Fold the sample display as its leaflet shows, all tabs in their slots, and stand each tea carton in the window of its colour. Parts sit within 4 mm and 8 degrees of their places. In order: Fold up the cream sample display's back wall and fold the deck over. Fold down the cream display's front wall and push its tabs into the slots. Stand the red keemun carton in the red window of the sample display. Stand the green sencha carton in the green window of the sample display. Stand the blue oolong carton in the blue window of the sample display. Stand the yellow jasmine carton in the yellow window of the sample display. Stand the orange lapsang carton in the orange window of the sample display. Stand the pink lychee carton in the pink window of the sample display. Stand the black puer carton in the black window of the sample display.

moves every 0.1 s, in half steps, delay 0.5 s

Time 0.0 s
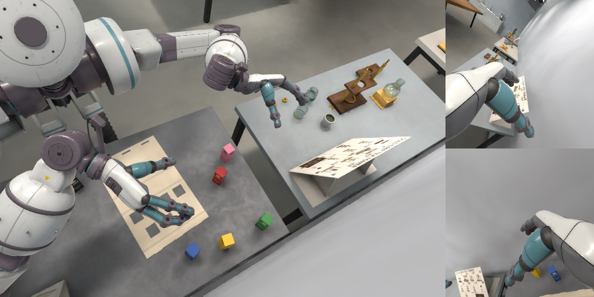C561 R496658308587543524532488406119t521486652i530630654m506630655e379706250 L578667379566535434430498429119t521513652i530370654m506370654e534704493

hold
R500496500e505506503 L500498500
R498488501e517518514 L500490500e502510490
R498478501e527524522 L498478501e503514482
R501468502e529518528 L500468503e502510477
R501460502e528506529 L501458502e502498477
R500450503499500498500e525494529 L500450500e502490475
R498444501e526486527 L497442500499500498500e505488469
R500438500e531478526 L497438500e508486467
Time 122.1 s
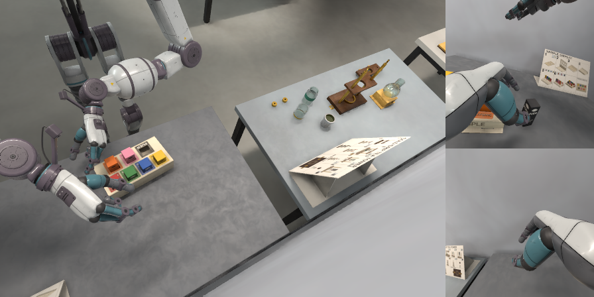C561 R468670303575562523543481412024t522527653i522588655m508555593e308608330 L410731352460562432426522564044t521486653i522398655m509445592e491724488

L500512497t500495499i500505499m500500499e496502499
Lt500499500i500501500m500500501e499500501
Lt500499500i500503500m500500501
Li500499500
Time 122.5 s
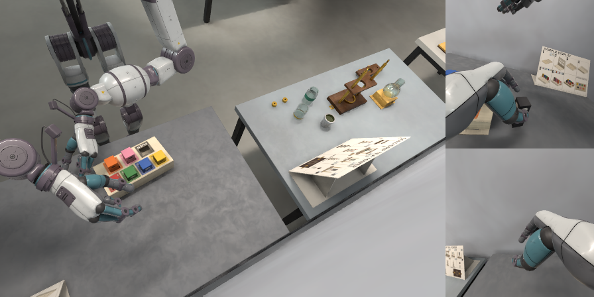C561 R467671302575562523543481412024t522527653i522588655m508555593e308608330 L403737343461562432426522563034t521479653i522405655m509445592e482726479

hold
hold
hold
L501498501
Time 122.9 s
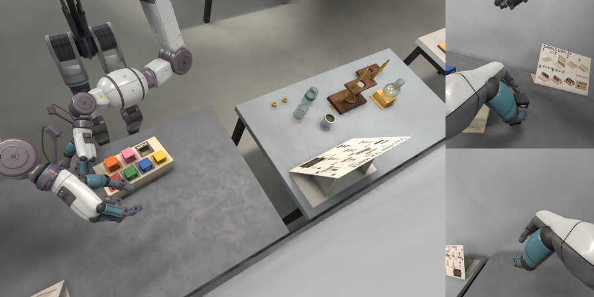C561 R468670303575562523543480412024t522527653i522588655m508555593e308608330 L402738342461562432426523563029t521476653i522408654m509446592e481727479

hold
hold
hold
L501502501t500497500i500502500
Lt500493500i500506500
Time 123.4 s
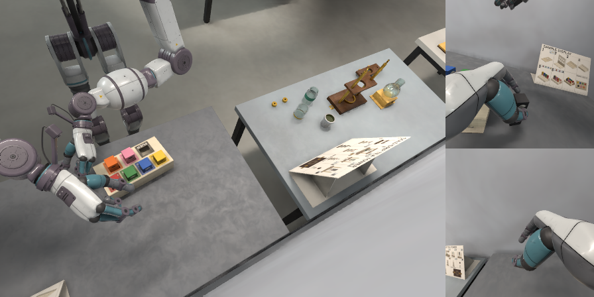C561 R468670303575562523543481412024t522527653i522588655m508555593e308608330 L402738342461562432426522563030t521477653i522407654m509446593e481727479

L500502500t500491500i501509500
Lt500490500i501511500
Lt500494500i501507500
L500496500t500500499i500501499m500500499
L500488500t501496498i501504498m500500496
L503474500t501493498i501506498
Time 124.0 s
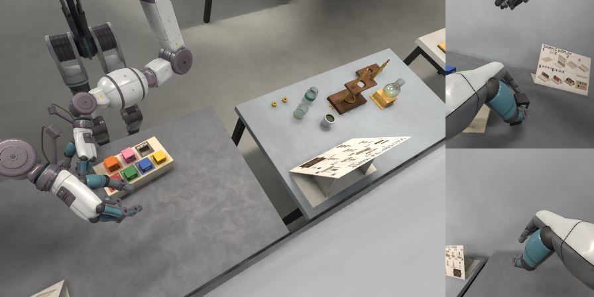C561 R468670303575562523543481412024t522527653i522588655m508555593e308608330 L402738342461562432426522563026t521474653i522410654m509446593e481727480

L511440502500506497500m500500496e530486482
L526410504503512494500t501492499i501507499m500500496e561472472
L547396510504520493500m500500496e595454470
L564406515507524493500m500500496e615440480
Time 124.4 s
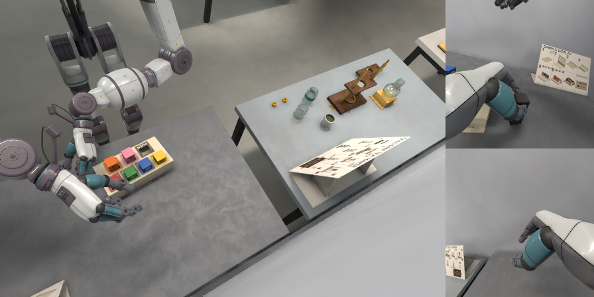C561 R468670303575562523543481412024t522527653i522588655m508555593e308608330 L402738342461562432426522563019t521469653i523415655m509446593e481727480

L582420526508524491500t501492499i501508499m500500496e627428497
L589430532507520493500e628420511
L594442542507518493500t501491498m500500496e625414532
L596454549508516494500e617412547
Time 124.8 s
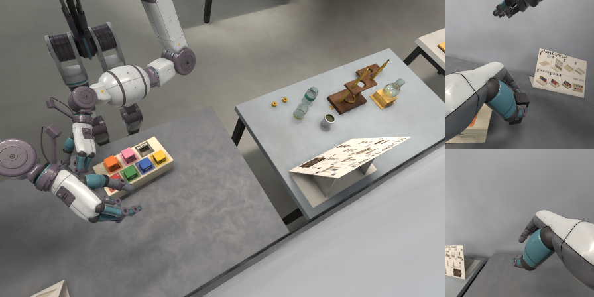C561 R467670303575562523543480412024t522527653i522588655m508555593e308608330 L405725343459563434429524567018t521469653i523416654m509445587e491722475

L598466556508512494500e606412564
L598482562508508497500m500499498e596412579
L592498568508506497500e581416592
L588512572508502497500e564420602
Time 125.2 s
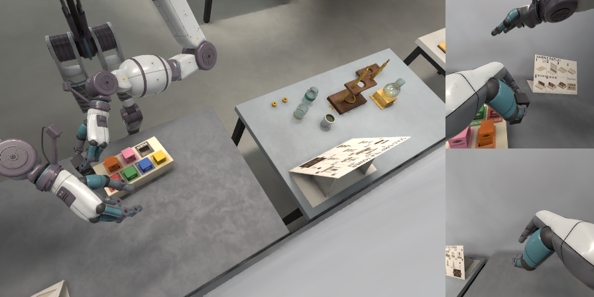C561 R468670303575562523543481412024t522527653i522588655m508555593e308608330 L419711347454568442440524576018t521469653i523416655m509445582e510711475

L577536573510498498500e545436603
L563558568508496500500e524452595
L542586552510494501500e504484573
L527594533509492502500e488508549
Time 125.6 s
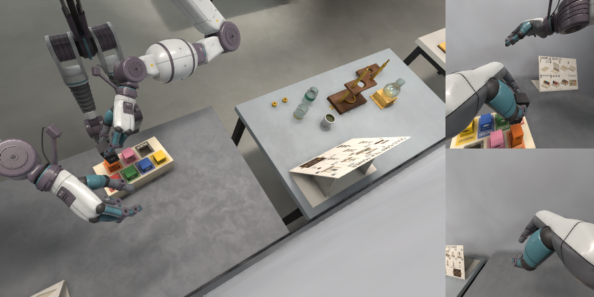C561 R468670303575562523543481412024t522527653i522588655m508555593e308608330 L440704360453573450448522583018t521468653i523416655m509445579e535690492

L511568515e486516525
L504528504503496500500e493508507
hold
hold
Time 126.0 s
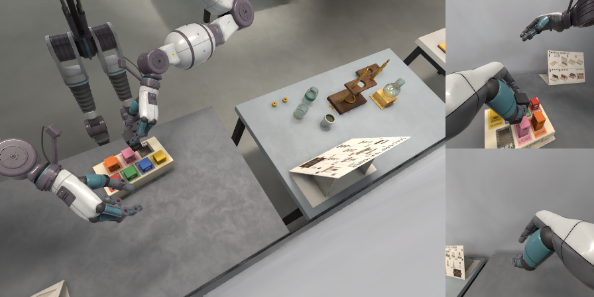C561 R468670303575562523543481412024t522527653i522588655m508555593e308608330 L453711372454576454448519583018t521468653i523416655m509444578e541681507

hold
hold
L501510501497498497500
L500520503495496493500
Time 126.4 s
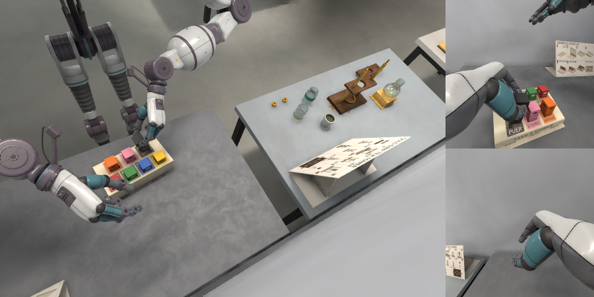C561 R468670303575562523543480412024t522527653i522588655m508555593e308608330 L457724376455577455444515582018t521468653i523416655m509444578e539683513

L497524497
L498520490497500500500
L510522495492500509500t502492498
L520530510487500518500
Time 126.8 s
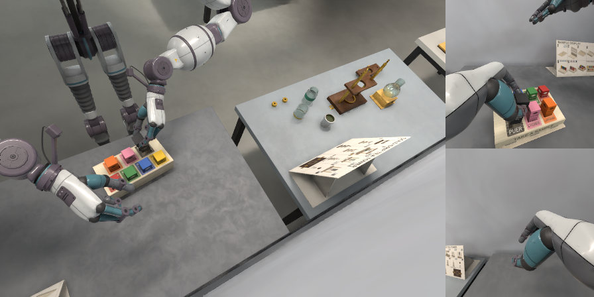C561 R468670303575562523543481412024t522527653i522588655m508555593e308608330 L457724377455577455444515582018t521468653i523416655m509444578e539683513

L522542520481500524500
L517548520481500524500
L511544515488500516500e471518544
L503530506
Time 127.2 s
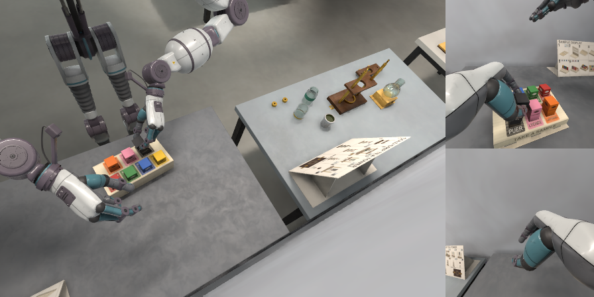C561 R467670303575562523543481412024t522527653i522588655m508555593e308608330 L457729375456576452443518580018t521468653i523416655m509444578e536686515

L501514499
hold
hold
hold
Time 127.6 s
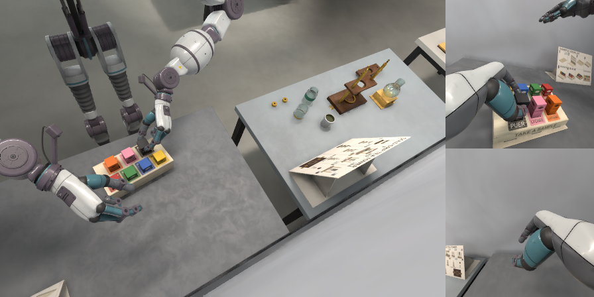C561 R468670303575562523543481412024t522527653i522588655m508555593e308608330 L460736378447564445441518578018t522468653i523416655m509444578e532688525

L500500500t501494499i500506498
L500502500t500498500i500502500
Lt500501500i500499500
L500500500
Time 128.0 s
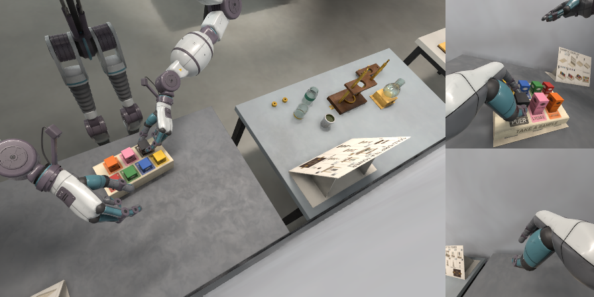C561 R468670302575562523543481412024t522527653i522588655m508555593e308608330 L461739379446563444440518578017t522468652i523416655m509444578e530689528

Lt500501500i500499500
Lt500501500i500499500
L500498500t500503500i500497500
L499494501t500508500i499492500m500501504
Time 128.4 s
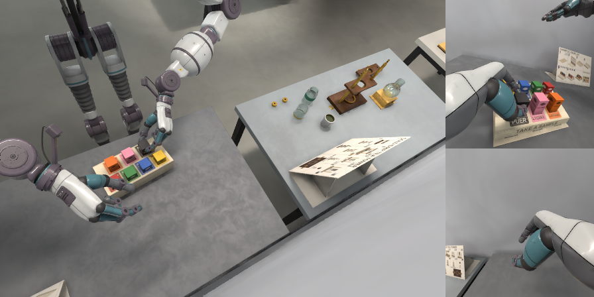C561 R468670303575562523543481412024t522527653i522588655m508555593e308608330 L461739379446563444440518578018t522469653i523415655m509444578e530689528

L497482503t500511500i499490500m500502508
L497470503t499512501i499489500m500502509
L497450503t499510501i499491500m500500508
L502440507t500506500m500499506
L529440524496504504500i500498500m500499504e535438527
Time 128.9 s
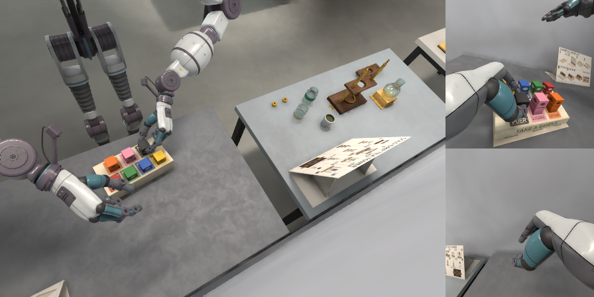C561 R468670303575562523543481412024t522527653i522588655m508555593e308608330 L461738379446563444440518578025t522473653i522411655m509445579e530689528

L562450545492508509500m500500503e535414559
L584458560491510510500e528402582
L582460564491508510500e514410586
L582456561495504506500
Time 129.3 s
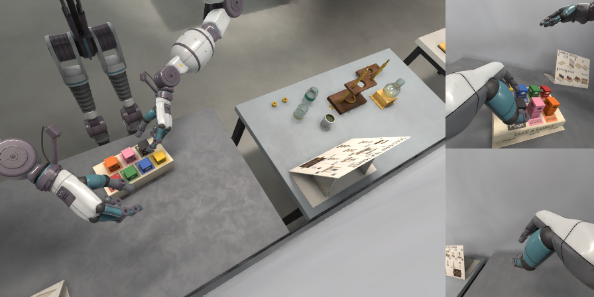C561 R468670303575562523543481412024t522527653i522588655m508555593e308608330 L460731379446563444440518578042t521485654i521399655m509446589e532687528

L579456561500500500500
L576454559507494493500
L569458555511490488500
L547472535509492490500
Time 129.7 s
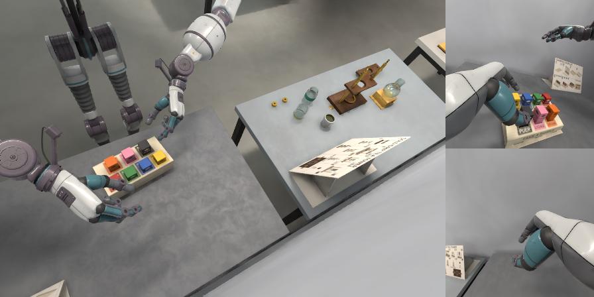C561 R468670303575562523543481412024t522527653i522588655m508555593e308608330 L472721388441557444443519580044t522486653i521398655m509446593e538672537

L519490515
hold
hold
hold
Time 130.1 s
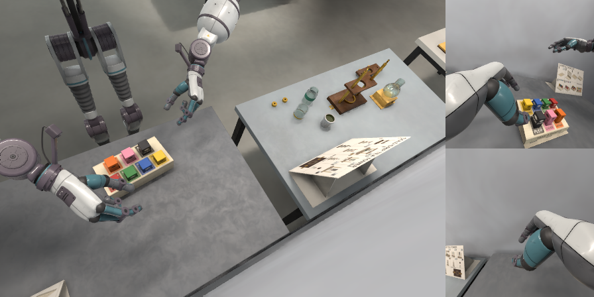C561 R468670303575562523543480412024t522527653i522588655m508555593e308608330 L490711401444560444441519579044t522486653i521398655m509446593e543644552

hold
hold
hold
hold
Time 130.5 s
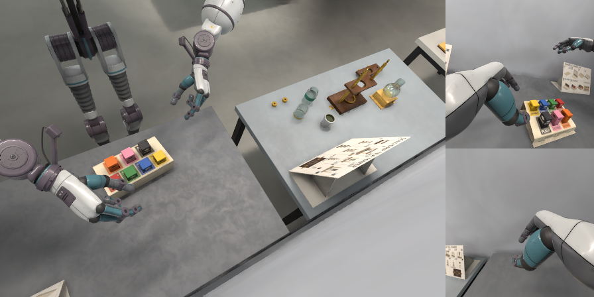C561 R468670303575562523543481412024t522527653i522588655m508555593e308608330 L492710403446563444441519578044t522486653i521398655m509446593e545639552

hold
hold
hold
hold
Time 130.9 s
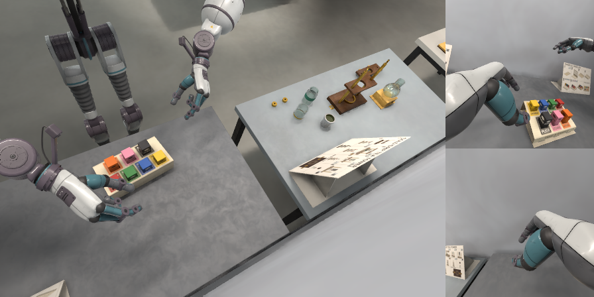C561 R468670303575562523543481412024t522527653i522588655m508555593e308608330 L492710403446563444441519578044t522486653i521398655m509446593e544639552

hold
hold
hold
hold
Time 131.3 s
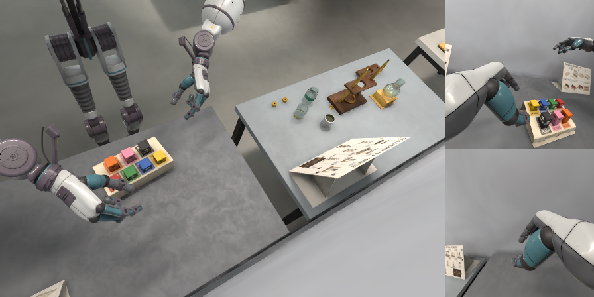C561 R468670303575562523543481412024t522527653i522588655m508555593e308608330 L492710403446563444441519578044t522486653i521398655m509446593e544639552

done
